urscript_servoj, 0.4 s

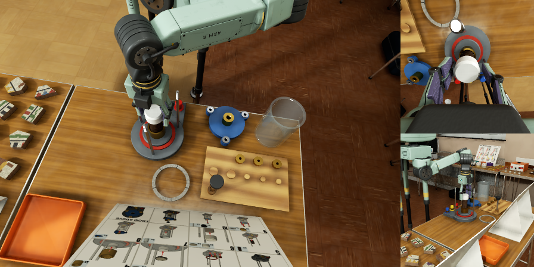R joints -72 106 75 128 69 91 129, 581 25 914, 0 0 -100, -13 -99 0, 64. Torso joints 614. Base. Camera 883 134 1457, -43 4 -90, -8 99 8
servoj([-1.2531, 1.8491, 1.3166, 2.2399, 1.1988, 1.5891, 2.2482])
rq_move(120)
set_torso([0.614])
set_base([0.000, 0.000, 0.0000])

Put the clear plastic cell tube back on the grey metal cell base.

servoj([-1.2529, 1.8851, 1.2352, 2.1964, 1.1228, 1.6427, 2.2606])
rq_move(111)
